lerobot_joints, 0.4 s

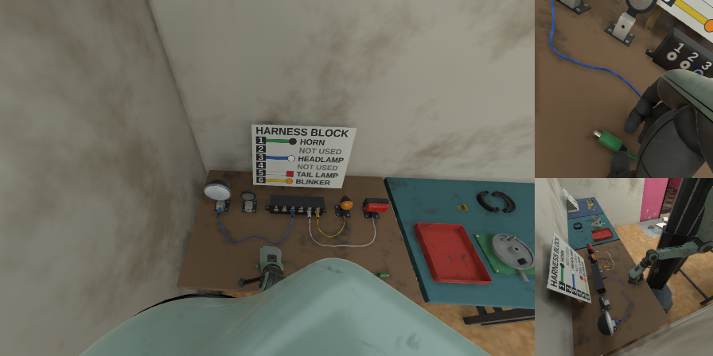R joints 68 -25 112 15 -52 -15, 259 -262 15, 8 6 -99, 56 -83 -1, 15, tips 22 32 129, 23 80 131, 8 52 90, -13 48 79. Torso joints 809. Base. Head -51 52. Camera 77 -59 942, 39 -48 -79, -78 -63 0
{"j1.pos": 67.9, "j2.pos": -25.0, "j3.pos": 111.8, "j4.pos": 15.0, "j5.pos": -52.4, "j6.pos": -15.5, "grip.pos": 13, "thumb_x.pos": 22.1, "thumb_y.pos": 32.5, "thumb_z.pos": 128.6, "index_x.pos": 22.9, "index_y.pos": 80.4, "index_z.pos": 130.6, "middle_x.pos": 8.0, "middle_y.pos": 52.5, "middle_z.pos": 89.5, "ring_x.pos": -13.3, "ring_y.pos": 48.2, "ring_z.pos": 79.4, "t1.pos": 808.8, "forward.pos": 0.0, "left.pos": 0.0, "turn_left.pos": 0.0, "pan.pos": -51.1, "tilt.pos": 51.9}

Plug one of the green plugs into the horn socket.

{"j1.pos": 66.0, "j2.pos": -24.5, "j3.pos": 108.3, "j4.pos": 14.2, "j5.pos": -48.8, "j6.pos": -14.0, "grip.pos": 13, "thumb_x.pos": 22.2, "thumb_y.pos": 31.8, "thumb_z.pos": 128.3, "index_x.pos": 22.6, "index_y.pos": 80.2, "index_z.pos": 130.5, "middle_x.pos": 8.1, "middle_y.pos": 52.4, "middle_z.pos": 89.1, "ring_x.pos": -13.4, "ring_y.pos": 48.2, "ring_z.pos": 79.5, "t1.pos": 808.8, "forward.pos": 0.2, "left.pos": 0.0, "turn_left.pos": 0.0, "pan.pos": -51.0, "tilt.pos": 51.9}
